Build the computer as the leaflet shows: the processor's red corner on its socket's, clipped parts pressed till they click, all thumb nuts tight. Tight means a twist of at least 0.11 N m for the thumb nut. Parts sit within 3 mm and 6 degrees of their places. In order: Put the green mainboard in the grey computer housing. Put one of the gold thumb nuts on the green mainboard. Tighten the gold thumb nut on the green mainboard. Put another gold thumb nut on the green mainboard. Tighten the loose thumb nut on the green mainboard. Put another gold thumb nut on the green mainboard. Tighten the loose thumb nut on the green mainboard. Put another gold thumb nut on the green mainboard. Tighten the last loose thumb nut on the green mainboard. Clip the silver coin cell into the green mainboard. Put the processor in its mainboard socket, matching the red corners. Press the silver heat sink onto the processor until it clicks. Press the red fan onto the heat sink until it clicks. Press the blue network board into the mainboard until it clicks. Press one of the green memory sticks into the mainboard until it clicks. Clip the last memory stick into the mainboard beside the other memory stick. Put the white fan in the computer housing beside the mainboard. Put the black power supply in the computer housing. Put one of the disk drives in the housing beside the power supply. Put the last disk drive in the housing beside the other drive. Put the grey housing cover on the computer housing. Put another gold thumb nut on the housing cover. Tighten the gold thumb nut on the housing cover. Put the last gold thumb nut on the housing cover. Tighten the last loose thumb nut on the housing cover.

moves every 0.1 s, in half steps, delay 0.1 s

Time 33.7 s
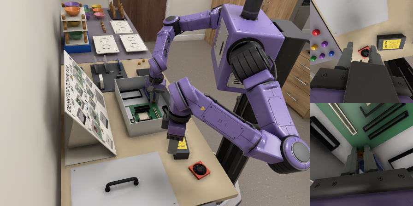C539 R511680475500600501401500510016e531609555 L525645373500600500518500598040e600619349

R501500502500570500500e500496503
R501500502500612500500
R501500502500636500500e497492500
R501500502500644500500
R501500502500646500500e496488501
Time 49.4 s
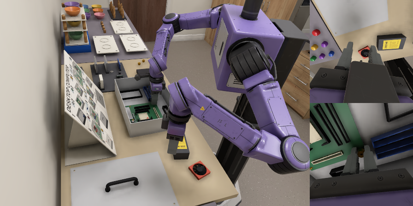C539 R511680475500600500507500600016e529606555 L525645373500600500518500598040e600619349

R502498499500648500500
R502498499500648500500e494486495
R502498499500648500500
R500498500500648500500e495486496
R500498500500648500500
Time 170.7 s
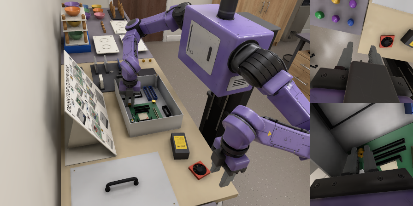C539 R481680465500600500599500484016e481616549 L558645346500600500467500594040e635619362

R500500503500642500500
R500500503500642500500e500500500
R500500503500644500500
R500500503502644499500e500500500
R498500501500644500500
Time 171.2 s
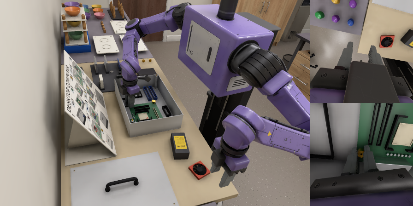C539 R481680465500600500540500408016e481615549 L558645346500600500467500594040e635619362

R498500501500644500500e502502499
R498500501500636500500
R500500503500598500500
R500500503500556500500
hold
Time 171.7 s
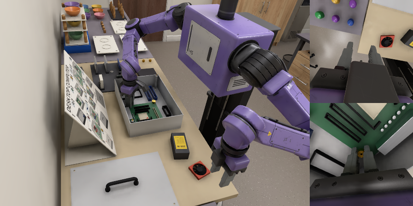C539 R481680465500600500453500412016e481615549 L558645346500600500467500594040e635619362

hold
hold
hold
R498500501502498499515
R498500501502498499508
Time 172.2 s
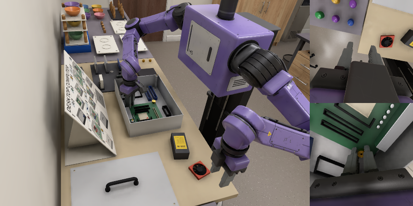C539 R481680465500600500448500415016e481615549 L558645346500600500467500594040e635619362

hold
hold
R502498499500474500500e504506502
R503498500500430500500
R503500500500388500500e504506502
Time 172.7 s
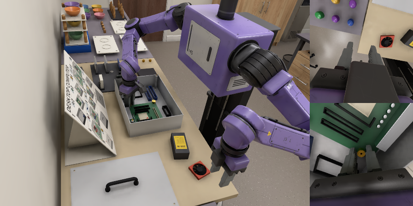C539 R481680465500600500454500411024e481615549 L558645346500600500467500594040e635619362

R500500500498364501500
R500500500500356500500e503506500
R500500500500354500500
R500500500500352500500e503506500
R500500500500352500500
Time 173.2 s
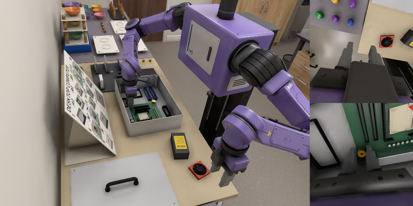C539 R481680465500600500545500411024e481616549 L558645346500600500467500594040e635619362

R500500500500352500500e503504500
R500500500500352500500
R500500500500352500500e503506500
R500500500500352500500
R500500500500352500500e503506500
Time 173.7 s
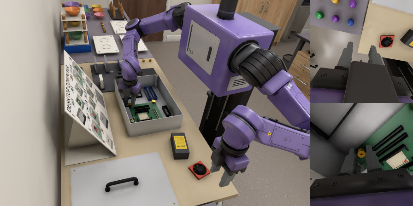C539 R481680465500600500600500494024e481616549 L558645346500600500467500594040e635619362

R500500500500352500500
R500500500500352500500e503504500
R500500500500352500500e503504500
R500500500500352500500
R500500500500352500500e503504500
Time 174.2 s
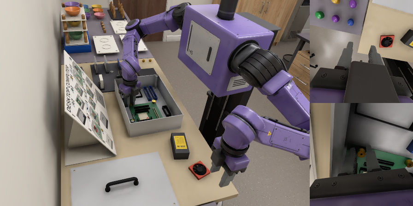C539 R481680465500600500564500577024e482617549 L558645346500600500467500594040e635619362

R500500500500352500500
R500500500500352500500e504506502
R500500500500352500500
R500500500500352500500e504506502
R500500500500352500500
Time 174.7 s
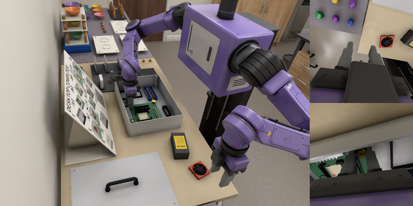C539 R481680465500600500466500594024e482617549 L558645346500600500467500594040e635619362

R500500500499352498500e504506502
R501500502499352498500
R500500503499352498500e504504502
R500500503500376500500
R500500500500422500500
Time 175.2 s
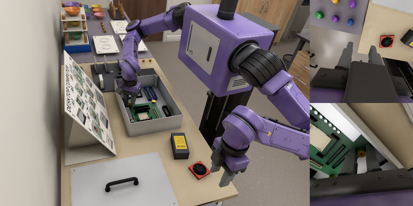C539 R481680465500600500400500507024e482617549 L558645346500600500467500594040e635619362

R500500500500464500500
hold
hold
hold
R500500500500500500476
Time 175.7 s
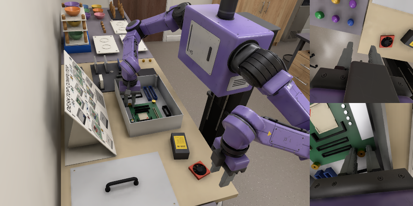C539 R481680466500600500401500483024e482617549 L558645346500600500467500594040e635619362

hold
hold
hold
R500500500500526500500
R500500500500570500500e501502502
R500500500501612502500
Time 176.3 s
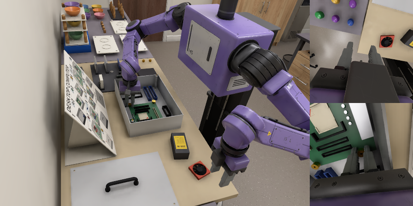C539 R481680466500600500401500489016e482617549 L558645346500600500467500594040e635619362

R500500500501636502500e503504500
R500500500501644502500
R500500500501646502500e500502500
R497500500501648502500
R497500500501648502500e500502500
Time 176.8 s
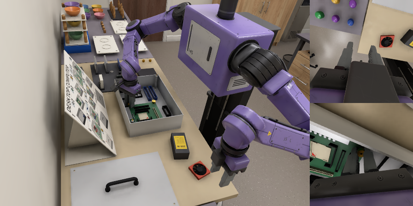C539 R482680465500600500433500574016e482617549 L558645346500600500467500594040e635619362

R497500500501650502500
R498500501501648502500e500500500
R498500501501648502500
R498500501501648502500e500500500
R497500502501648502500
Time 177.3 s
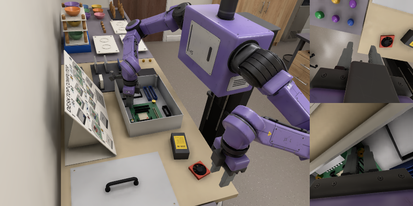C539 R482680465500600500530500595016e482616549 L558645346500600500467500594040e635619362

R497500502500648500500e502502499
R497500502502648499500
R498498504502648499500e500500500
R498498504502648499500
R500500503501650502500e500500500
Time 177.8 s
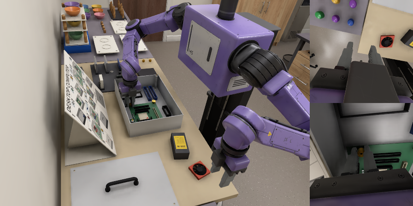C539 R481680465500600500597500522016e482616549 L558645346500600500467500594040e635619362

R500500503501648502500
R500500503503648500500e500500500
R500500503502648499500
R500500503502648499500e500502500
R500500503502648499500
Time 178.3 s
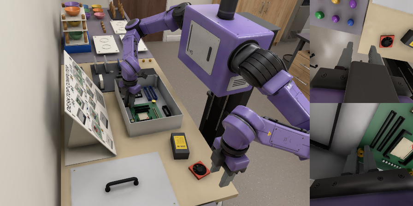C539 R481680465500600500568500427016e481616549 L558645346500600500467500594040e635619362

R501500502500650500500e500502500
R501500502500648500500
R501500502500648500500e500498500
R501500502500624500500
R501500502500580500500
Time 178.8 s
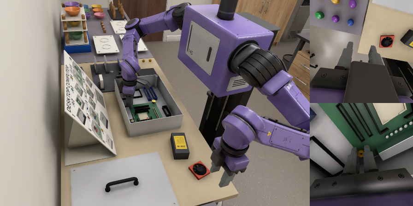C539 R481680465500600500471500404016e481615549 L558645346500600500467500594040e635619362

hold
hold
hold
hold
R500500500502500499515
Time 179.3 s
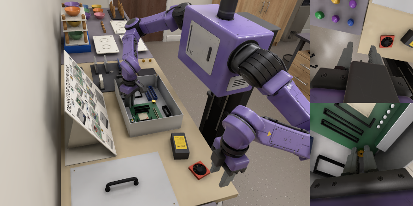C539 R481680465500600500449500414016e481615549 L558645346500600500467500594040e635619362

R500500500502500499508
R500498500500492500500e503506500
R500498500500454500500e504506502
R500500500500408500500
R500500500500372500500e501502502
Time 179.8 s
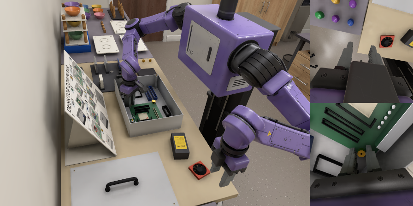C539 R481680465500600500459500409024e481615549 L558645346500600500467500594040e635619362

R500500500500358500500
R500500500500354500500e504506502
R500500500500352500500
R500500500500352500500e504506502
R500500500500352500500
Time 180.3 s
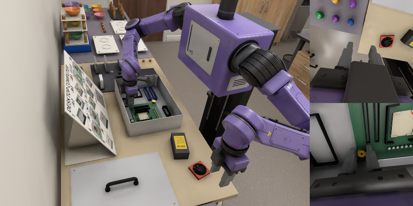C539 R481680465500600500554500416024e481616549 L558645346500600500467500594040e635619362

R500500500499352498500e502504503
R500500500499352498500
R500500500500352500500e504506502
R500500500500352500500
R500500500500352500500e503506500
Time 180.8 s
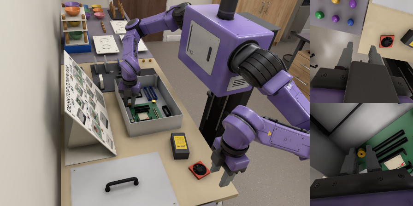C539 R481680465500600500600500505024e482616549 L558645346500600500467500594040e635619362

R500500500500352500500
R500500500500352500500e504506502
R500500500500352500500
R500500500500352500500e502504503
R500500500500352500500
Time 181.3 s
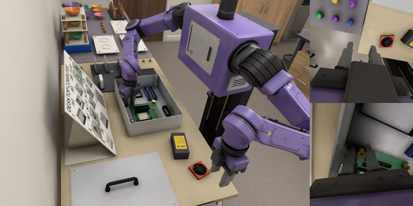C539 R481680465500600500546500589024e482617549 L558645346500600500467500594040e635619362

R500500500499352498500e502504503
R500498500499352498500
R498500501499352498500e505506504
R498500501498352501500
R500500500498352501500e504506502
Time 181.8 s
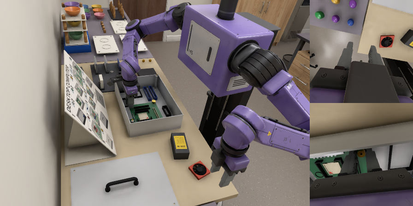C539 R481680465500600500447500585024e482617549 L558645346500600500467500594040e635619362

R500500500498352501500
R501500502500352500500e503504500
R501500502500360500500
R501500502500398500500e504506499
R500500500
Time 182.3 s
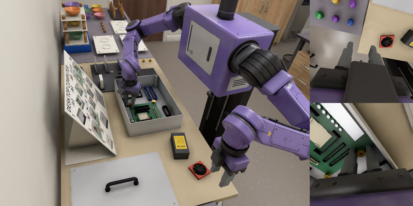C539 R481680466500600500400500508024e482617549 L558645346500600500467500594040e635619362

hold
hold
hold
R500500500500500500476
hold
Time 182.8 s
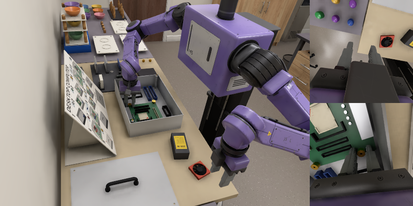C539 R481680466500600500401500483021e482618549 L558645346500600500467500594040e635619362

hold
hold
R500500500500508500500
R500500500500546500500
R500500500500592500500e499498498
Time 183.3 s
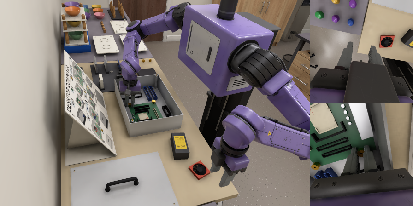C539 R481680466500600500401500489016e482618549 L558645346500600500467500594040e635619362

R500500500500628500500
R500500500500642500500e500500500
R500500500500646500500
R500500500500648500500e500502500
R498500501500648500500
